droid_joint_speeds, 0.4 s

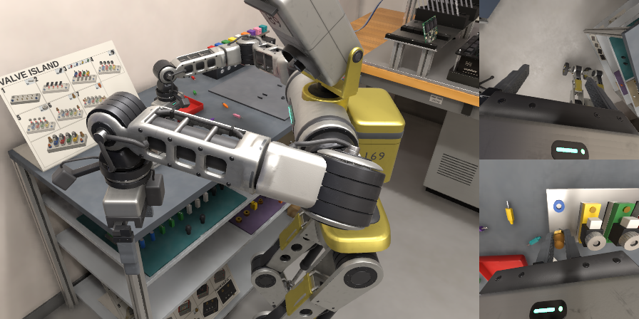R joints 75 64 -80 93 -97 86 -122, 457 -359 50, 0 0 -100, 50 87 0, 21. L joints -14 124 28 95 124 -96 20, 385 383 317, 0 0 -100, 0 -100 0, 110. Torso joints 383. Base. Camera 232 852 805, 0 -81 -59, -100 0 1

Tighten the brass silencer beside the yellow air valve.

[-0.08, -0.01, 0.10, 0.00, -0.04, 0.04, 2.17, 0.87, 0.00, 0.00, 0.00, 0.00, 0.00, 0.00, 0.00, 0.00, 0.000, 0.000, 0.000, 0.000]
